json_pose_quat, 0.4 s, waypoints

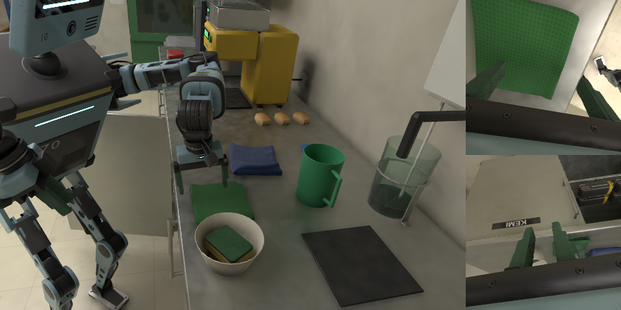R 424 -185 130, 29 37 -89, -78 62 0, 26. L 557 108 62, 8 8 -99, -71 -69 -11, 106. Camera 944 -434 568, -42 75 -52, 85 53 8
{"right": {"position": [0.424, -0.185, 0.130], "rotation": [0.215, -0.422, 0.874, 0.106], "gripper": 0.026}, "left": {"position": [0.557, 0.108, 0.062], "rotation": [0.052, -0.920, 0.387, -0.019], "gripper": 0.106}}

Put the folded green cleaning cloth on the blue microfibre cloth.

{"right": {"position": [0.423, -0.184, 0.131]}, "left": {"position": [0.554, 0.106, 0.024], "rotation": [0.051, -0.920, 0.387, -0.021]}}
